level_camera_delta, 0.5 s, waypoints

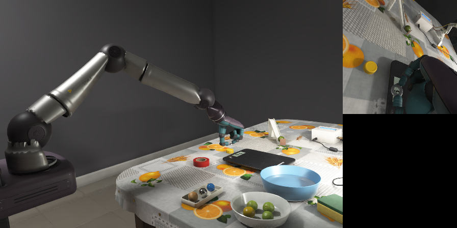R 218 346 1120, 5 100 2, 91 -6 42, 11, tips 16 25 107, 18 58 108, 6 44 67, -10 41 60, -21 40 54. Camera 1151, -1 18 98, 100 6 0

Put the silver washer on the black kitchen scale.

R616508436503518494498t500501499i500497499m500500500r500500499l500500500
